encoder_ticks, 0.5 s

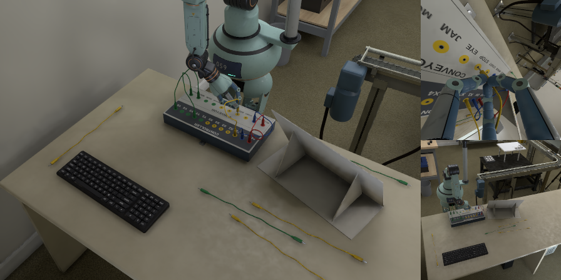R joints -3 42 133 -108 -40 3, 269 167 110, -23 60 -77, -22 73 64, 6, tips 0 -17 146, 7 -2 140, -9 -2 141. Torso joints 311. Base. Camera 1336 759 1147, -58 -39 -71, -56 83 0
2018,2524,3562,818,1595,2081,6,0,-17,146,7,-2,140,-9,-2,141,311,0,0,2048

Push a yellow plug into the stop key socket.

2020,2541,3556,829,1599,2067,7,0,-16,147,-9,-4,130,8,-4,132,311,0,0,2048
